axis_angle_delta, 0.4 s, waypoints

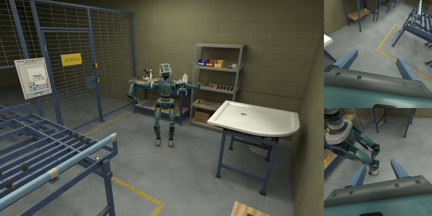R 280 -384 110, -13 81 -57, 99 16 0, 70. L 491 278 320, 85 -9 -52, -10 -99 1, 110. Base. Camera 3057 216 1141, -92 -8 -37, -9 100 0

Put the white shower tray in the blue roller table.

right position: 0.1 0.0 -0.1; rotation: 0.43 0.90 -0.05 0.4
left position: 0.1 0.0 -0.1; rotation: 0.23 0.97 -0.04 0.1
base: 0.0 0.4 0.8
